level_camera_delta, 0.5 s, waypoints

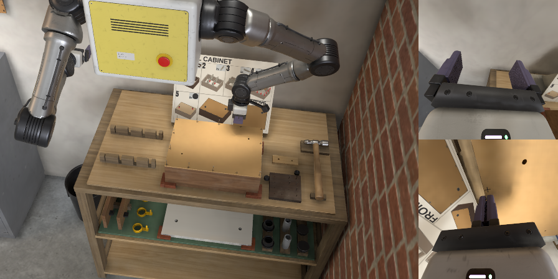R 184 1256 1302, 0 100 0, -11 0 -99, 2. L -450 1025 1415, 7 22 97, 99 8 -8, 94. Base. Camera 1416, 4 73 69, 100 -5 0

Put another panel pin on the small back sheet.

R500506498500500500498 L500500500 B500500500
